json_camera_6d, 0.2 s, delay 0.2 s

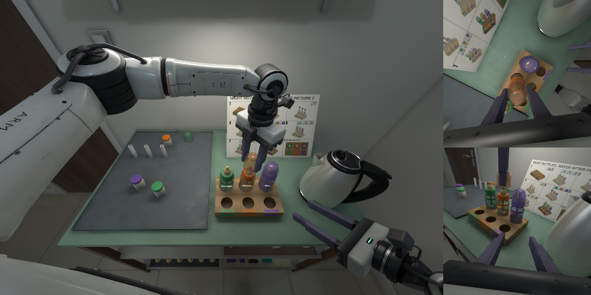R 261 201 464, -47 -18 87, 85 -36 38, 63. L 97 50 489, 0 72 69, 61 55 -57, 47. Base. Head 12 44. Camera 557, 0 -72 -69
{"right": {"position": [0.261, 0.201, 0.464], "rotation": [-0.245, -0.914, -0.323, 0.849, -0.363, 0.384], "gripper": 0.063}, "left": {"position": [0.097, 0.050, 0.489], "rotation": [0.793, -0.422, 0.440, 0.610, 0.551, -0.570], "gripper": 0.047}, "base": [0.000, 0.000, 0.000], "head": [0.208, 0.768]}

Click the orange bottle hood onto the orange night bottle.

{"right": {"position": [0.262, 0.201, 0.465], "rotation": [-0.245, -0.914, -0.322, 0.849, -0.363, 0.384], "gripper": 0.063}, "left": {"position": [0.098, 0.077, 0.515], "rotation": [0.793, -0.422, 0.440, 0.610, 0.550, -0.570], "gripper": 0.041}, "base": [0.000, 0.000, 0.000], "head": [0.206, 0.767]}
